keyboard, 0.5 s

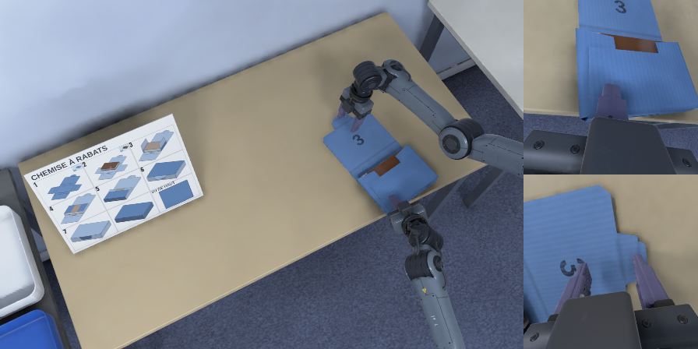R 280 1482 889, -13 98 -14, -59 4 81, 56. L 393 1465 604, -19 59 78, 92 -17 36, 0. Base. Camera 1520, 0 90 43, 100 0 0

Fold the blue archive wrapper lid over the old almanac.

R> d1 x9
